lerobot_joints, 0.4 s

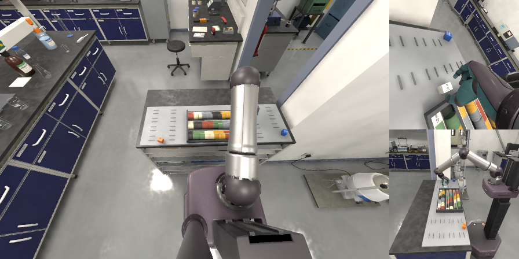R joints 7 64 -18 65 -14 74 130, 547 -247 78, 0 1 -100, -78 -63 -1, 32, tips 15 15 124, 15 79 125, 6 44 74, -10 40 66, -22 39 59. Torso joints 818. Base. Camera 11 151 798, 51 -2 -86, -4 -100 0
{"j1.pos": 6.9, "j2.pos": 64.2, "j3.pos": -18.0, "j4.pos": 65.2, "j5.pos": -14.3, "j6.pos": 73.6, "j7.pos": 130.0, "grip.pos": 33, "thumb_x.pos": 15.2, "thumb_y.pos": 14.7, "thumb_z.pos": 124.2, "index_x.pos": 14.5, "index_y.pos": 79.2, "index_z.pos": 125.2, "middle_x.pos": 6.3, "middle_y.pos": 43.9, "middle_z.pos": 73.9, "ring_x.pos": -9.8, "ring_y.pos": 40.4, "ring_z.pos": 65.6, "little_x.pos": -21.6, "little_y.pos": 39.4, "little_z.pos": 59.2, "t1.pos": 818.0, "forward.pos": 0.0, "left.pos": 0.0, "turn_left.pos": 0.0}

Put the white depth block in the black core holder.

{"j1.pos": 2.6, "j2.pos": 55.1, "j3.pos": -18.6, "j4.pos": 86.0, "j5.pos": -33.0, "j6.pos": 43.4, "j7.pos": 112.2, "grip.pos": 34, "thumb_x.pos": 14.9, "thumb_y.pos": 14.3, "thumb_z.pos": 124.2, "index_x.pos": 14.5, "index_y.pos": 79.3, "index_z.pos": 125.2, "middle_x.pos": 6.4, "middle_y.pos": 43.9, "middle_z.pos": 74.1, "ring_x.pos": -9.8, "ring_y.pos": 40.5, "ring_z.pos": 65.2, "little_x.pos": -21.5, "little_y.pos": 39.5, "little_z.pos": 59.5, "t1.pos": 818.5, "forward.pos": 0.0, "left.pos": 0.0, "turn_left.pos": 0.0}
